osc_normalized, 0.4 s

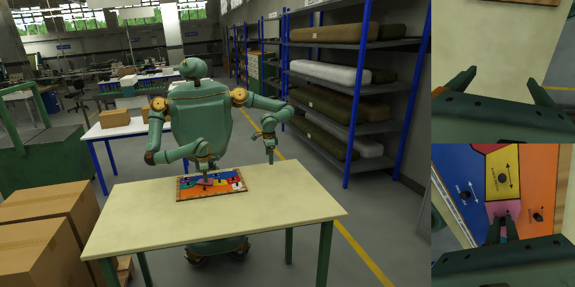R 329 -31 34, -1 1 -100, 100 -2 -1, 13. L 353 334 125, 1 1 -100, -99 17 0, 110. Base. Camera 1559 -68 768, -92 9 -39, 13 99 -9

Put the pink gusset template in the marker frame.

[-0.004, -0.009, -0.054, 0.000, 0.000, 0.000, 1.00, 0.000, 0.000, 0.000, 0.000, 0.000, 0.000, -1.00, 0.000, 0.000, 0.000]
